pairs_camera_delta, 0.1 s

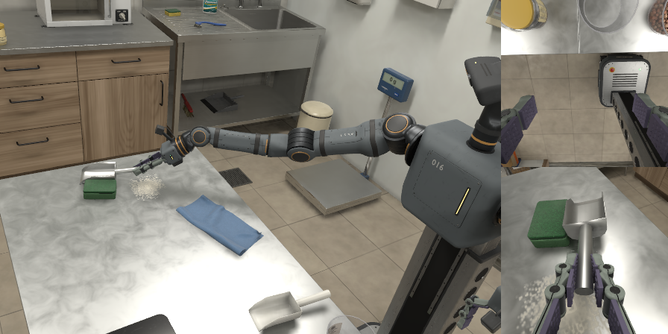R -363 4 1461, -89 45 8, -17 -48 86, 16. L 436 335 818, -13 83 54, -52 -52 67, 106. Camera 900, 14 -83 -54

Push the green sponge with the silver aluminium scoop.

R: position x=+10 y=+8 z=-7 rotation rx=+1.5 ry=-6.3 rz=-3.9 grip=-10 | L: position x=+0 y=+0 z=+0 rotation rx=+0.0 ry=+0.0 rz=+0.1
